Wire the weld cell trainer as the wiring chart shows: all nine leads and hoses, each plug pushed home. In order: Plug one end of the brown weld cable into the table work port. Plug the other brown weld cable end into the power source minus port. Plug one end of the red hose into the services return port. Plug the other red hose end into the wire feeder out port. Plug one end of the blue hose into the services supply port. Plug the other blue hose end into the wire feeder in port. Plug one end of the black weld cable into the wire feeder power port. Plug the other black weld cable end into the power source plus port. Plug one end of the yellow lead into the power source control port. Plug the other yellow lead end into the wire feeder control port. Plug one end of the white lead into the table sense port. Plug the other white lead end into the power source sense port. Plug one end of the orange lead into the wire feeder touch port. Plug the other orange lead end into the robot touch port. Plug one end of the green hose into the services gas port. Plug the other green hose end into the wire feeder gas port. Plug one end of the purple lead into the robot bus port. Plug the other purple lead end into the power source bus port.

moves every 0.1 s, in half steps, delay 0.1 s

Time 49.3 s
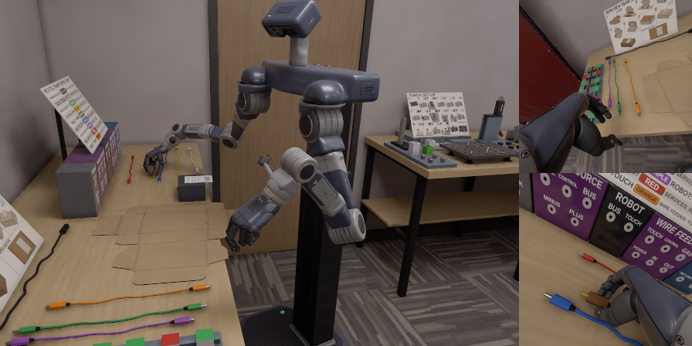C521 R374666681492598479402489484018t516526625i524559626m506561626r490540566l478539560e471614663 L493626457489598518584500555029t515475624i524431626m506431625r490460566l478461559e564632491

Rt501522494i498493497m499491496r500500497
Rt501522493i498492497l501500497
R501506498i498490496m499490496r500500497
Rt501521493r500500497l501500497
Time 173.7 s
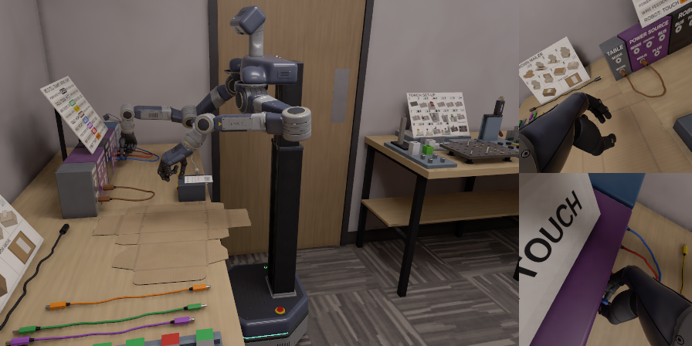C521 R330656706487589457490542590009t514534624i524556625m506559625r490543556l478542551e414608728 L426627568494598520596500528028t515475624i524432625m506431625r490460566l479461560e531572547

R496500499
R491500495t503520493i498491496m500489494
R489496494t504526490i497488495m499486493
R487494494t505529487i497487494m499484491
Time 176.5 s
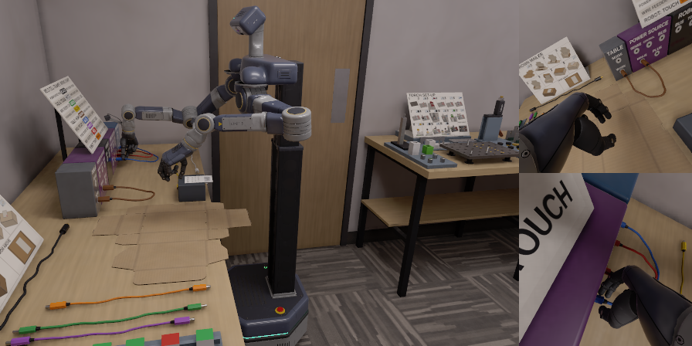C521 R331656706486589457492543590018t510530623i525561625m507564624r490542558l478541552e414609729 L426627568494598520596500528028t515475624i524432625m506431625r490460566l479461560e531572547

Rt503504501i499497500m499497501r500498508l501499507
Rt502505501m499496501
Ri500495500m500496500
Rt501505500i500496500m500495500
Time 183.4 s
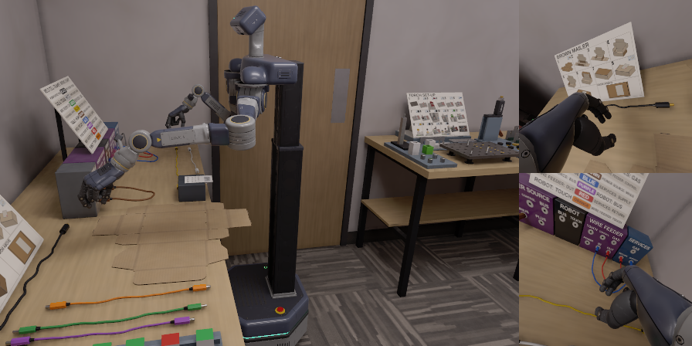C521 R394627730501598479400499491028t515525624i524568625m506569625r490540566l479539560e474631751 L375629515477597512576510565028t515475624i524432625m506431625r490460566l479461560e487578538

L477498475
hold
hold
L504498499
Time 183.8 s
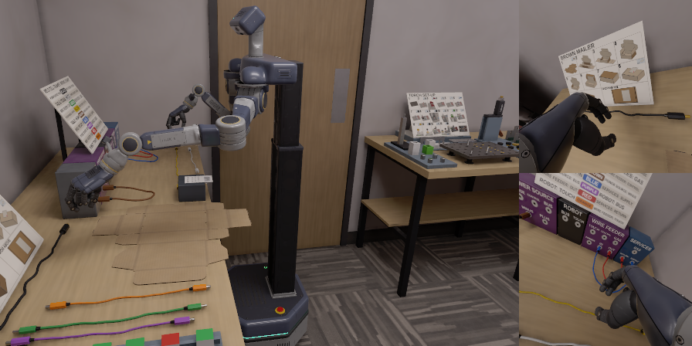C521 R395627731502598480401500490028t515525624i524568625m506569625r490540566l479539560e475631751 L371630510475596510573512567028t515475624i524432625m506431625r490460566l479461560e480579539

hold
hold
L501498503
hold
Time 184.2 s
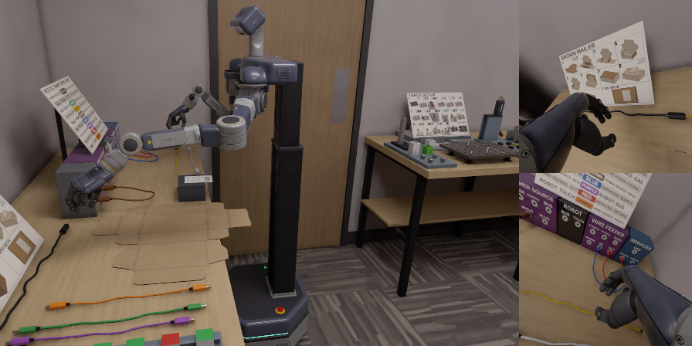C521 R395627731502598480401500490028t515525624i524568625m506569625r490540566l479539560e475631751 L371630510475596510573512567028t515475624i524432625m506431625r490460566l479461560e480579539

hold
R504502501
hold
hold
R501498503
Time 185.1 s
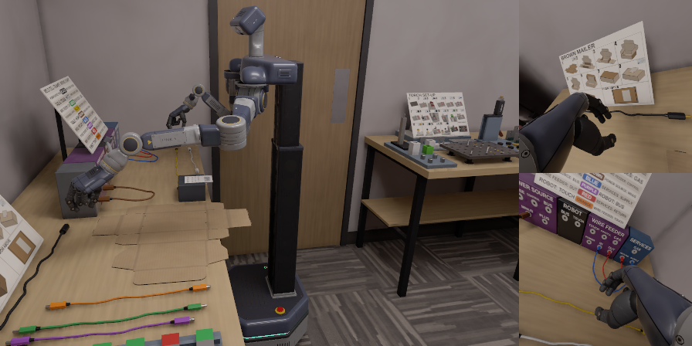C521 R395627731502598479400500490028t515525624i524568625m506569625r490540566l479539560e475631751 L370629510475596510573512567028t515475624i524432625m506431625r490460566l479461560e480579539

B484534459
B481543447
B478550438
B476555433
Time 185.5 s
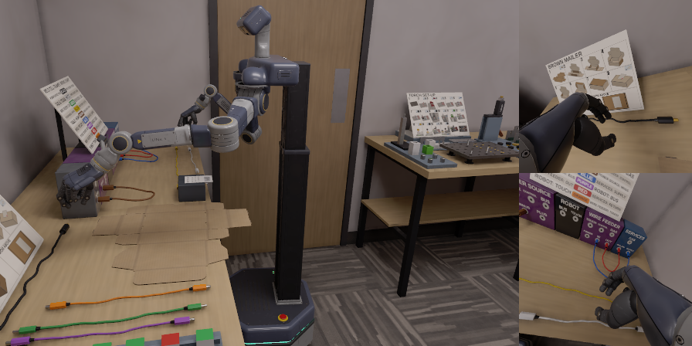C521 R412627732500598479400500502028t515525624i524568625m506569625r490540566l479539560e494631741 L361629515476596512581513558028t515475624i524432625m506431625r490460566l479461560e474579530

B476558430
B477556431
B478552435
B480547442
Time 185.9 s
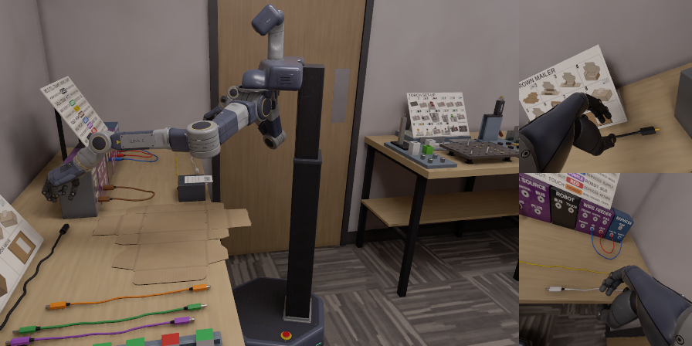C521 R442627726495598480403500523028t515525624i524568625m506569625r490540566l479539560e523631718 L346629525479596518591512539028t515475624i524432625m506431625r490460566l479461560e459579517

B483539452
B487528465
B492516479
hold
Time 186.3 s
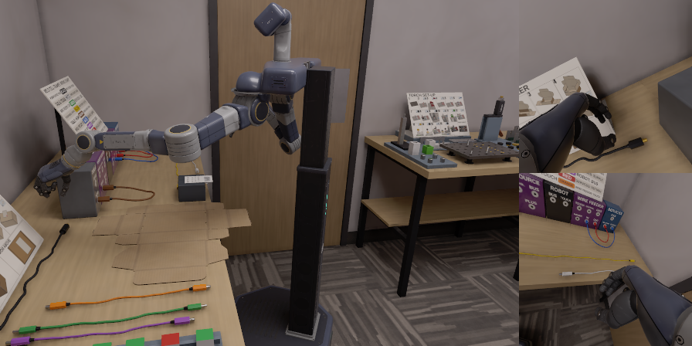C521 R461627718492598481407500537028t515525624i524568625m506569625r490540566l479539560e541631699 L337630533482596521596512526028t515475624i524432625m506431625r490460566l479461560e447579509

hold
hold
hold
hold
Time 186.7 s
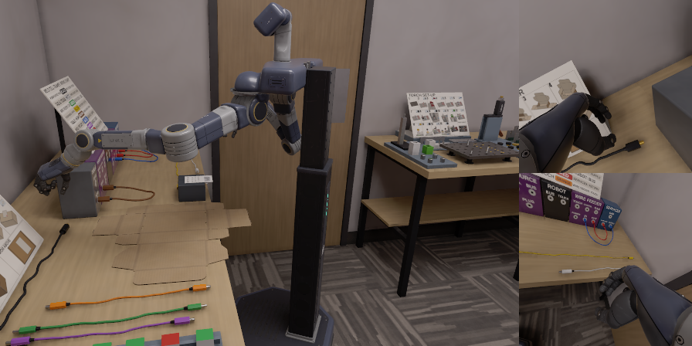C521 R463628719492598481408500539028t515525624i524568625m506569625r490540566l479539560e543631697 L336629536483596520596512524028t515475624i524432625m506431625r490460566l479461560e446578509

hold
hold
hold
hold
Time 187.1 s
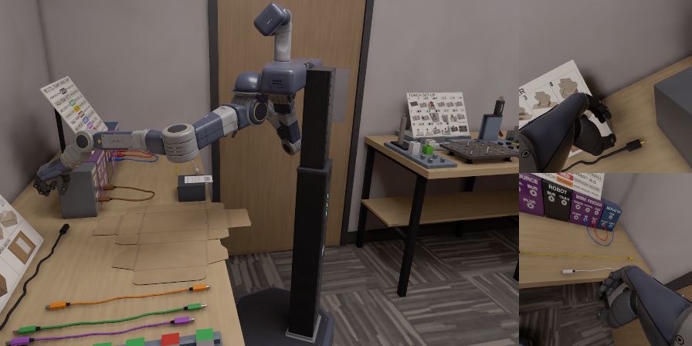C521 R463627717492598481408500539028t515525624i524568625m506569625r490540566l479539560e543631697 L336630535482596521596512524028t515475624i524432625m506431625r490460566l479461560e447579509

hold
L504516499
L504536497
L502556498
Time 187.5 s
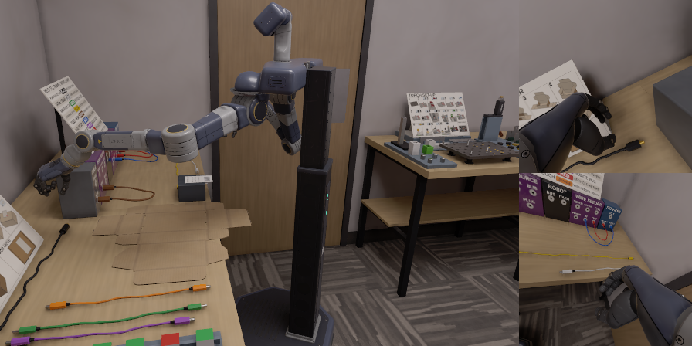C521 R463627718492598481408500539028t515525624i524568625m506569625r490540566l479539560e543631697 L336631535482596521596512524028t515475624i524432625m506431625r490460566l479461560e447579509

L502568500
L504574499500498500500e497532515
L504570497e497528515
L504554499e497526515
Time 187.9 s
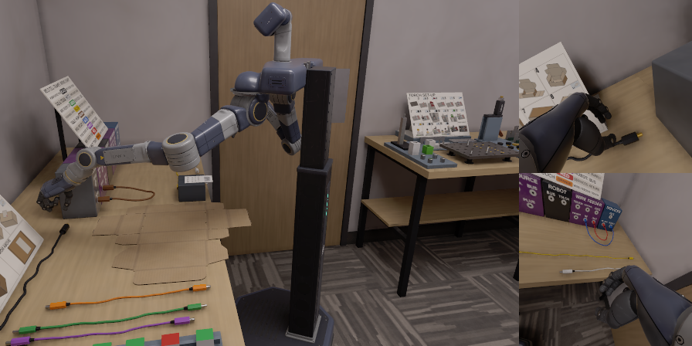C521 R463627718492598481408500539028t515525624i524568625m506569625r490540566l479539560e543631697 L337646535483596521596512525028t515475624i524432625m506431625r490460566l479461560e446587511

L504538499e498520513
L502520500
L502510502
L502502500
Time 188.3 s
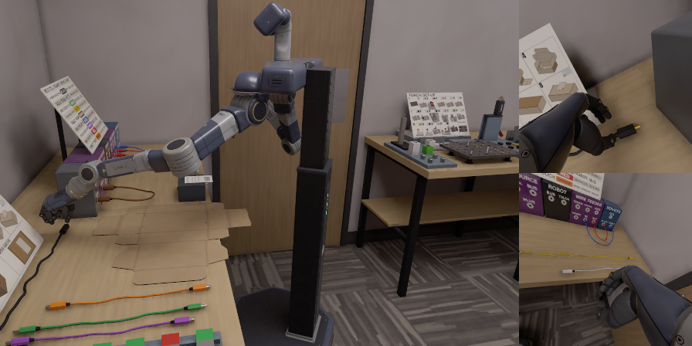C521 R463627718492598481408500539028t515525624i524568625m506569625r490540566l479539560e543631697 L337655534483596521596512525028t515475624i524432625m506431625r490460566l479461560e446591514

L502500500
hold
hold
hold
L502506510
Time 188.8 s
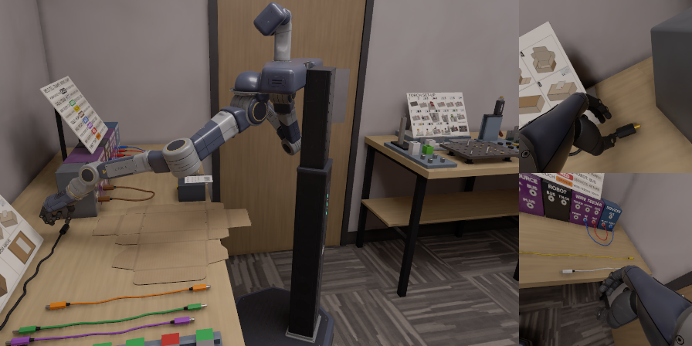C521 R463627718492598481408500539028t515525624i524568625m506569625r490540566l479539560e543631697 L337656534482596521596512525028t515475624i524432625m506431625r490460566l479461560e446591514

L502516520
L500524524
L500528522
L501530514
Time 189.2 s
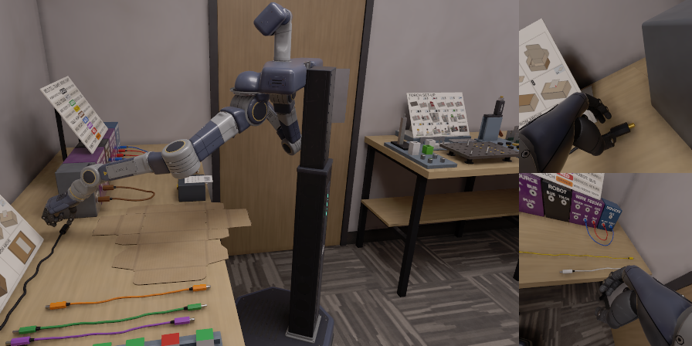C521 R463627718492598481408500539028t515525624i524568625m506569625r490540566l479539560e543631697 L336659538483596521596512525028t515475624i524432625m506431625r490460566l479461560e445593516

L501530506
L502524502
L502518500
L502508500
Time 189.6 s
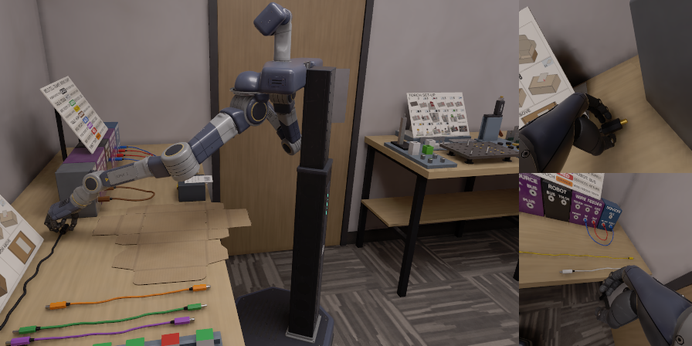C521 R463627718492598481408500539028t515525624i524568625m506569625r490540566l479539560e543631697 L336666540483596521596512525028t515475624i524432625m506431625r490460566l479461560e444596519

L504506499498500500500
hold
Lt499496500i500504500m500505500
hold
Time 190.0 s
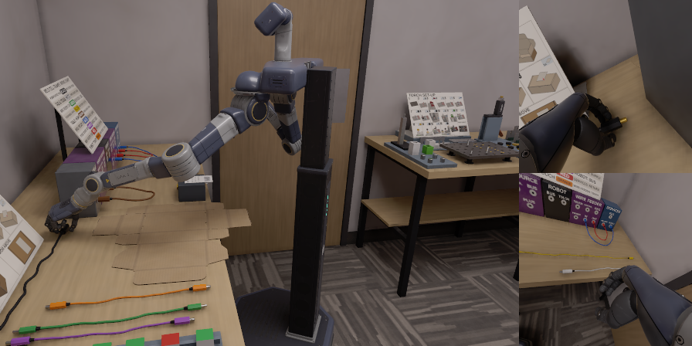C521 R463627718492598481408500539028t515525624i524568625m506569625r490540566l479539560e542631697 L336666540482596520596513525028t516474624i524432625m506431625r490460566l479461560e444597520

Li500504500m500505500
Lt500495500i500504500m500505500
Li500504500m500505500
Lt499500500i500504500m501500500
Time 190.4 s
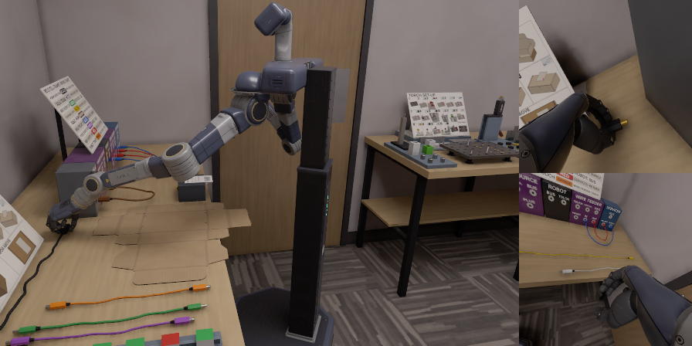C521 R463627718492598481408500539028t515525624i524568625m506569625r490540566l479539560e543631697 L336666540482596520596512525020t515472624i524437625m506437626r490460566l479461560e444597520

Li500505500
Lt500495499i499501500m500504499
L502506500t501486496i499504498m499508497r500499498l500500498
Lt501479494i498507497m499510496r500500497
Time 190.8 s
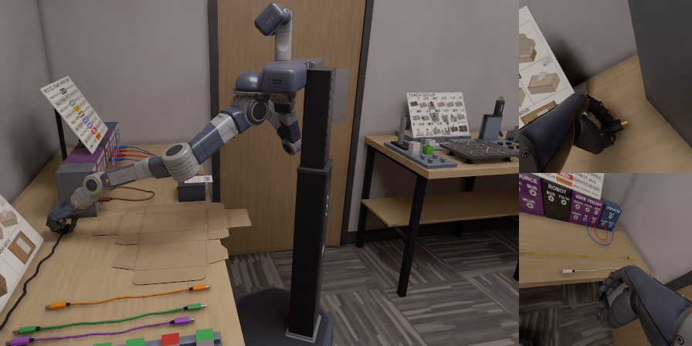C521 R463627718492598481408500539028t515525624i524568625m506569625r490540566l479539560e543631697 L336666540482596520596512525018t515472625i524440626m507438626r490460566l479461560e444597520

Lt502478493i499508497m499510496r500500497l501500497
Lr500500497
Lt501480494i499509497r500500497l501500497
Lr500500497
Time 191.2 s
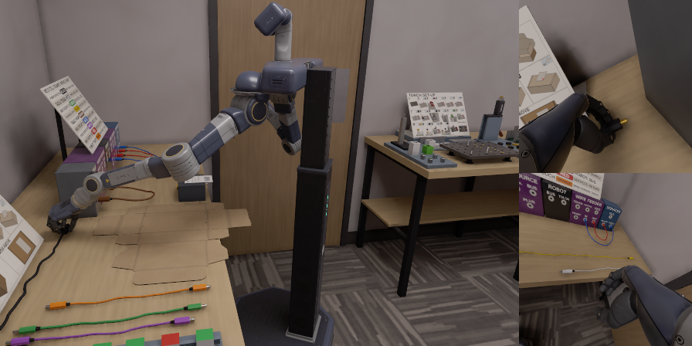C521 R463627718492598481408500539028t515525624i524568625m506569625r490540566l479539560e543631697 L336666540482596520596512525015t516470624i524440625m506439625r490460562l479461556e444597520

L502504500r500500497l500500498
Lr500500497l500500498
hold
L502498500r500499498l500499498
L501486504e497488494
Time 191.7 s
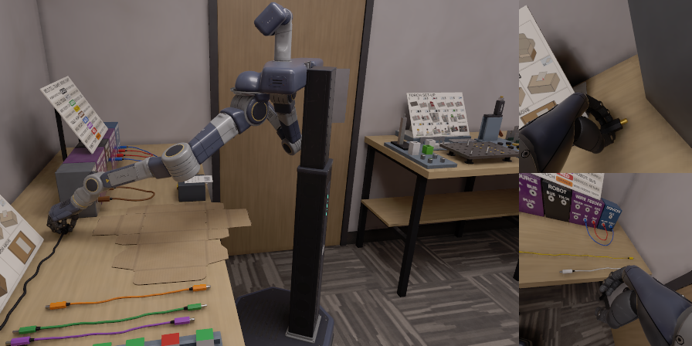C521 R463627718492598481408500539028t515525624i524568625m506569625r490540566l479539560e543631697 L336666540482596520596512525015t516470624i524440625m506439625r491460558l479461553e444597520

L505468507t500483495i498507498m500509497e503484485
L516450509502500502500t500486496i499506498m500507497r499499499l500499499e513480473
L533438512504498501500i499506498
L554432517506496501500r499499499
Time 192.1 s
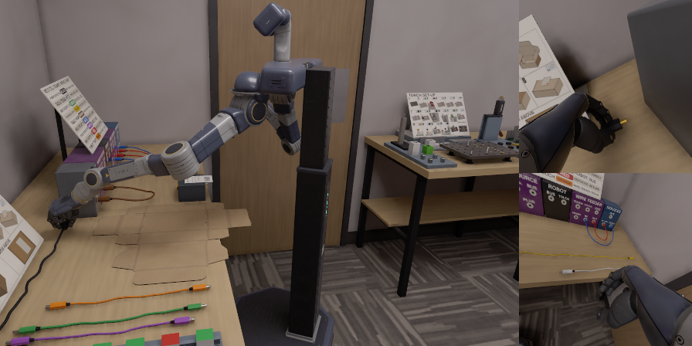C521 R462627718492598481408500539028t515525624i524568625m506569625r490540566l479539560e543631697 L337661541482596520596513525016t515470624i523439625m506439626r490459557l479459552e445594516

L570426518509496503500t500485496r500498499l500499499
L584424517511496504500t501483495i499507498m500509496
L591422520513496504500t501481494i498508497m500510495e575492454
L593422522513494502500t501480493i498509497e572488461
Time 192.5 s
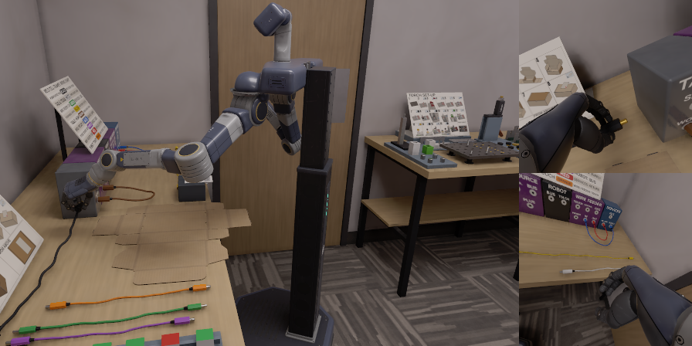C521 R463627718492598481408500539028t515525624i524568625m506569625r490540566l479539560e543631697 L351645545479594525595513529016t515470624i524440625m506439626r490457556l478458551e459592505

L595424520513494502500e572490469
L595422520513496502500e572492473
L595422520511496502500e569490477
L595424522511496502500e568488482
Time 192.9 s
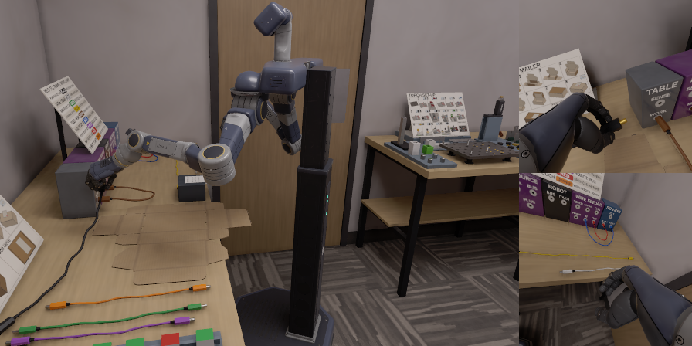C521 R463627718492598481408500539028t515525624i524568625m506569625r490540566l479539560e543631697 L371628549475591533593513535015t515470624i523440625m507439625r490457556l478458550e475591498

L595422522513496504500e567484486
L595422520513496504500e569480488
L586430517511496502500
L570442516509496503500e541510505
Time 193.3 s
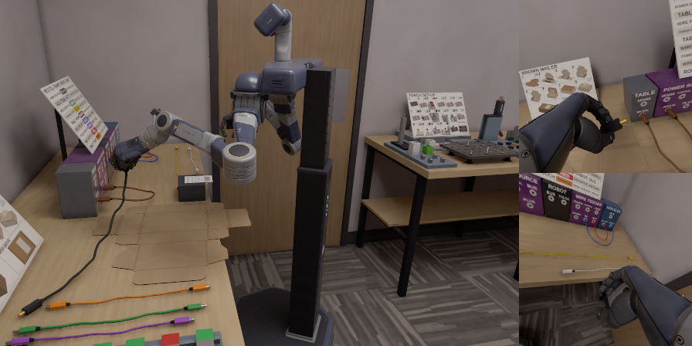C521 R463627718492598481408500539028t515525624i524568625m506569625r490540566l479539560e542631697 L392611554470587540591513539015t514470624i523440625m507439625r490457556l478458550e491588495

L560450516507498503500e519572527
L559450514509498503500e504598544
L570444514509496503500e497576539
L574440515509496503500e490542524
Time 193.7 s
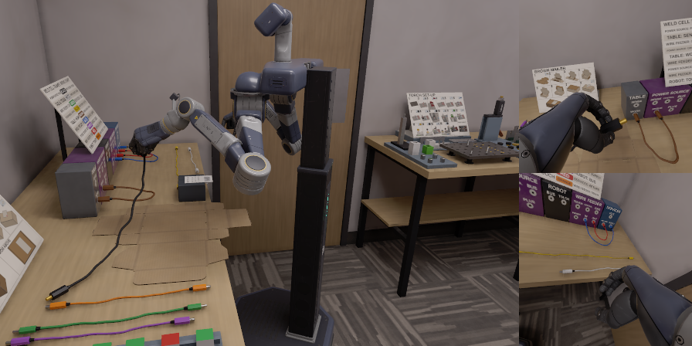C521 R463627718492598481408500539028t515525624i524568625m506569625r490540566l479539560e542631698 L406599557466583544589513543015t514470624i523440625m507439625r490457556l478458550e497599500

L566450515506498501500e478526514
L548464510504500501500e475518510
L523482506e485510505
hold
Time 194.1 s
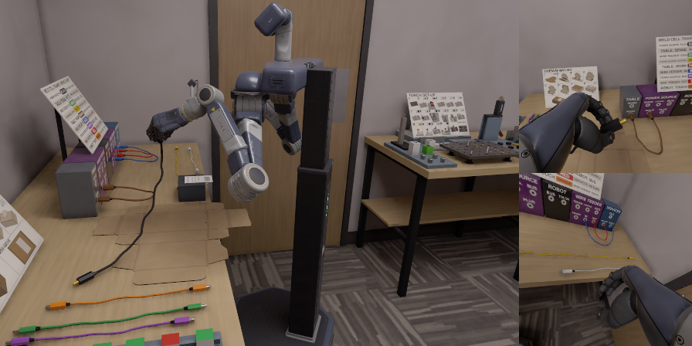C521 R463627718492598481408500539028t515525624i524568625m506569625r490540566l479539560e542631697 L419588560463581546588514546015t514470624i523440625m507439625r490457556l478458550e494607504

hold
Lt503480494m499511495
L504498499
B501498498
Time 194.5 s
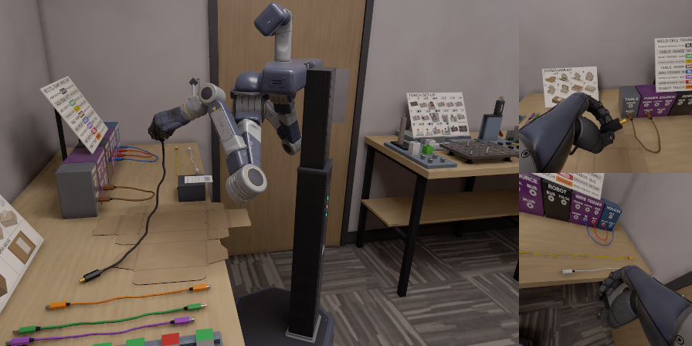C521 R463627718492598481408500539028t515525624i524568625m506569625r490540566l479539560e542631697 L419587560464580547588513546015t515470624i523440625m507439625r490457556l478458550e493607504

B505493493
B511485485
B517476477
B523468469
